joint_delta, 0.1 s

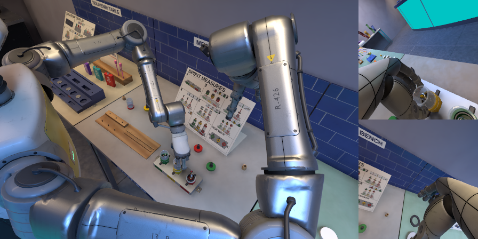R joints 76 63 -35 105 -109 100 -129, 600 -207 500, 0 0 -100, 100 0 0, 104, tips 9 -10 133, 25 112 135, 7 113 135, -11 113 131. L joints 86 34 -113 112 77 -15 -5, 481 -47 94, 0 0 -100, 21 98 0, 37, tips 14 -23 134, 26 -77 136, 7 -74 135, -12 -46 60. Torso joints 869. Base. Camera 226 -494 892, 35 60 -72, 87 -49 1

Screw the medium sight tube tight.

Rt500500500 L500500500500500500500514t499507500i499492500m500490500r501502504 B500500500
